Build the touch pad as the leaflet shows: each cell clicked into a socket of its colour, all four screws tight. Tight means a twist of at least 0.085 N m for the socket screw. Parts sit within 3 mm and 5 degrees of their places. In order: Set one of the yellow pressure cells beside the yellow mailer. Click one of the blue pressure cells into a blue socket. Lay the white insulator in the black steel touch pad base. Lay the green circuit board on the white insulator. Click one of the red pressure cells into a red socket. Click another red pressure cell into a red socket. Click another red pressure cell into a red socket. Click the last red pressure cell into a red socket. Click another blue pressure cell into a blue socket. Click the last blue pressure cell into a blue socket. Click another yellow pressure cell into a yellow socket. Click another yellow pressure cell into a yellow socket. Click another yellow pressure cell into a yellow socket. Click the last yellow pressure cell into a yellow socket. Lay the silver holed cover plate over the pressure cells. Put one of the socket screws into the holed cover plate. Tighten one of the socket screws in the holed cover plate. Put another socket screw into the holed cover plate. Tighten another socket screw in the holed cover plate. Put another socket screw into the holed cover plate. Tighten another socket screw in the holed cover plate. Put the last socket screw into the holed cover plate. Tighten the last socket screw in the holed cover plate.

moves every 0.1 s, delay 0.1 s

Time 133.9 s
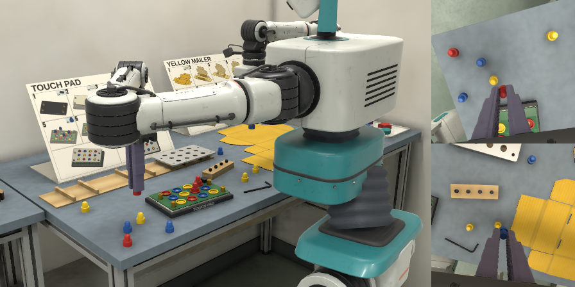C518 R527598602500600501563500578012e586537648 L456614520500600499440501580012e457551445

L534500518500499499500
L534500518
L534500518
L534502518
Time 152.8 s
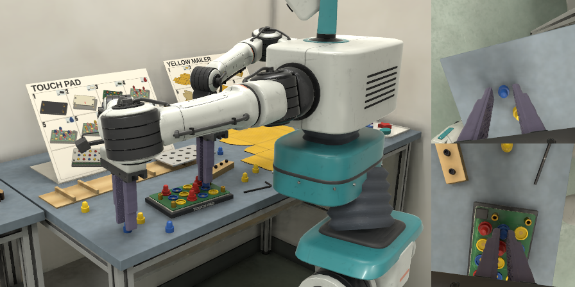C518 R493623551499600501561501421012e536541612 L448629501501600500439501579034e468553429

R500500499
R500501499
R500502499
R499502499
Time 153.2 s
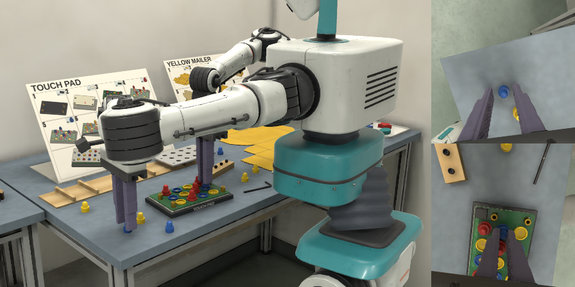C518 R493623551500600501562500421012e536541611 L448629501501600500439501579034e468553429

R499502500
R500502501
R501503501
R501503500
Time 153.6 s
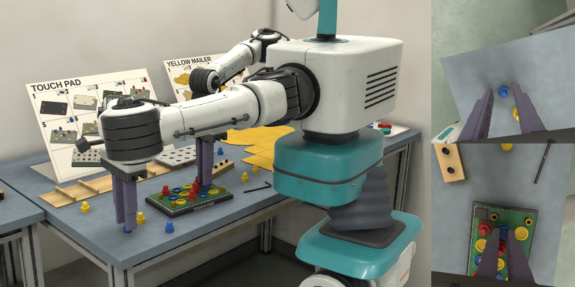C518 R493624551500600501562500421012e536542611 L448629501501600500439501579034e468553429

R500502500
R501503500
R501504500
R501504499
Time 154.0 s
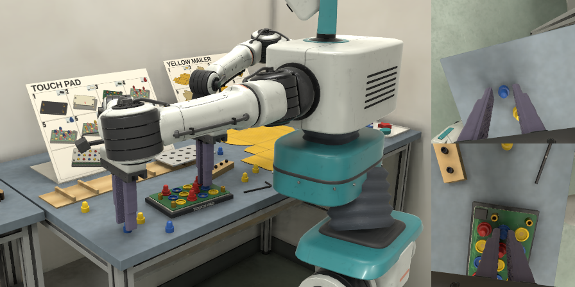C518 R493625551500600501561501421012e536542611 L448629501501600500439501579034e468553429

R501504499
R501505499
R501506499
R502507499
R502508499
hold
R500500500500500500500
R501500499
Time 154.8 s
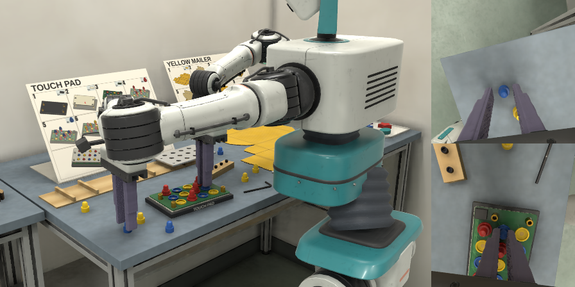C518 R492625551500600501561501421012e536542611 L448629501501600500439501579034e468553429

hold
hold
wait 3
L500501500
hold
